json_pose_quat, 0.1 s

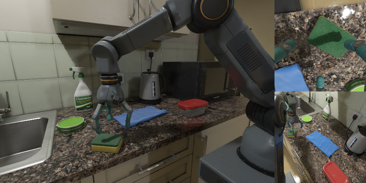R 364 451 75, 1 0 -100, 60 80 0, 97, tips 0 -57 146, 49 28 147, -49 28 147. Camera -73 582 297, 86 -47 -22, -48 -88 -2
{"arm": {"position": [0.364, 0.451, 0.075], "rotation": [0.004, 0.316, 0.949, 0.000], "gripper": 0.097, "thumb": [0.000, -0.057, 0.146], "index": [0.049, 0.028, 0.147], "middle": [-0.049, 0.028, 0.147]}}

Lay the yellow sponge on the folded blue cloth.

{"arm": {"position": [0.342, 0.472, 0.074], "rotation": [0.000, 0.324, 0.946, 0.002], "gripper": 0.098, "thumb": [0.000, -0.056, 0.147]}}
